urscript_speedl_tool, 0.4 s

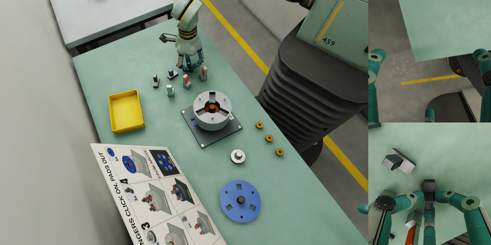R -18 654 562, 0 100 0, 69 0 72, 19, tips 0 -19 146, 15 9 145, -14 8 145. L 385 472 -28, 0 100 0, -73 0 69, 142, tips 0 82 147, 71 -41 147, -71 -41 147. Base. Camera 689, -6 90 43, 100 6 0

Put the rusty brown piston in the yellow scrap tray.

speedl(in_tool([0.000, 0.000, 0.000, 0.00, 0.00, 0.00]), a=5) # right
rq_move(201) # right
set_thumb([0.000, 0.000, 0.000]) # right
set_index([0.000, 0.000, 0.000]) # right
set_middle([-0.005, 0.005, 0.003]) # right
speedl(in_tool([0.000, 0.000, 0.000, 0.00, 0.00, 0.00]), a=5) # left
rq_move(0) # left
set_thumb([0.000, 0.000, 0.000]) # left
set_index([0.000, 0.000, 0.000]) # left
set_middle([0.000, 0.000, 0.000]) # left
set_base([0.000, 0.000, 0.000])
